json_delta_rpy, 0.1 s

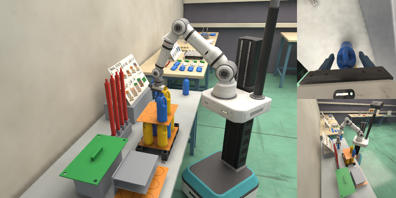R 296 -425 107, 0 0 -100, 35 -94 0, 80. Base. Camera 1151 886 868, -45 -78 -43, -85 52 -5

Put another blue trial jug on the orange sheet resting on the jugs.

{"arm": {"position": {"x": 0.0, "y": 0.0, "z": -0.3}}}
